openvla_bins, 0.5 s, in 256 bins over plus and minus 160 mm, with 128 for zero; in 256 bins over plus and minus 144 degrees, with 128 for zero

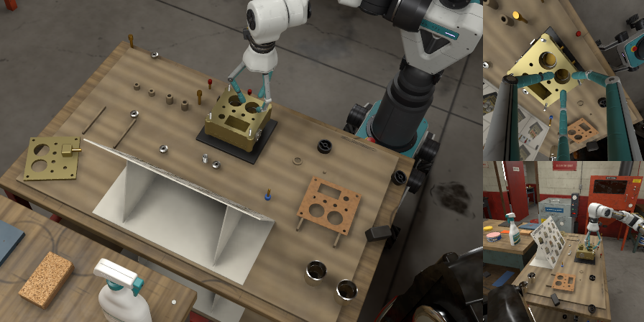R 35 -160 1465, -7 56 83, 99 12 0, 42, tips 0 -29 199, 23 13 198, -23 13 199. Base. Camera 1250, 7 -56 -83

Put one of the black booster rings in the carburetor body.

207 156 126 128 130 131 74 128 127 128 130 129 129 127 129 128 128 128 128
